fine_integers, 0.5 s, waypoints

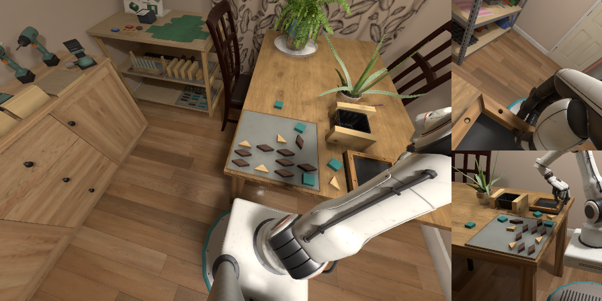R 343 -384 55, -3 1 -100, -100 -1 3, 16, tips 21 47 177, 34 84 178, 10 84 178, -15 61 80, -31 59 72. Base. Camera 7 173 669, 50 14 -85, 27 -96 0
34343,-38427,5526,22212,-22001,-451,1551,2136,4746,17653,3384,8412,17776,955,8441,17775,-1473,6089,7950,-3123,5923,7214,0,0,0

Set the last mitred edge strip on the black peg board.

34530,-38446,5433,22300,-22082,-519,47,2315,7095,16849,3160,7168,17330,794,7253,17294,-1466,6061,7951,-3021,5866,7257,0,0,-1
